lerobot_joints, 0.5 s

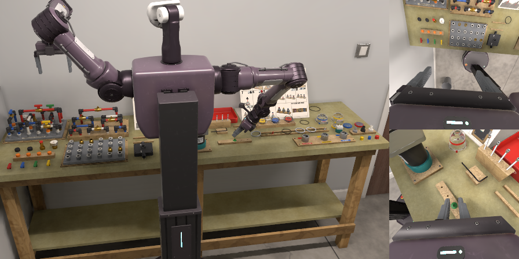R joints 79 82 -124 93 -20 25 -135, 426 -369 54, 30 54 -79, 87 -50 -1, 20. L joints 16 146 -11 107 -84 54 96, 314 465 497, 0 0 -100, 0 -100 0, 110. Torso joints 860. Base. Camera -1293 133 1064, 86 -14 -49, -16 -99 0
{"right_j1.pos": 79.0, "right_j2.pos": 81.5, "right_j3.pos": -123.7, "right_j4.pos": 92.7, "right_j5.pos": -19.6, "right_j6.pos": 25.2, "right_j7.pos": -134.7, "right_grip.pos": 18, "left_j1.pos": 16.5, "left_j2.pos": 146.1, "left_j3.pos": -11.2, "left_j4.pos": 106.9, "left_j5.pos": -83.5, "left_j6.pos": 54.3, "left_j7.pos": 95.7, "left_grip.pos": 100, "t1.pos": 859.8, "forward.pos": 0.0, "left.pos": 0.0, "turn_left.pos": 0.0}

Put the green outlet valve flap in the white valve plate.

{"right_j1.pos": 77.7, "right_j2.pos": 80.7, "right_j3.pos": -124.0, "right_j4.pos": 92.0, "right_j5.pos": -17.8, "right_j6.pos": 25.0, "right_j7.pos": -134.3, "right_grip.pos": 18, "left_j1.pos": 16.4, "left_j2.pos": 146.1, "left_j3.pos": -11.2, "left_j4.pos": 106.9, "left_j5.pos": -83.5, "left_j6.pos": 54.3, "left_j7.pos": 95.7, "left_grip.pos": 100, "t1.pos": 859.8, "forward.pos": 0.0, "left.pos": 0.1, "turn_left.pos": 0.0}
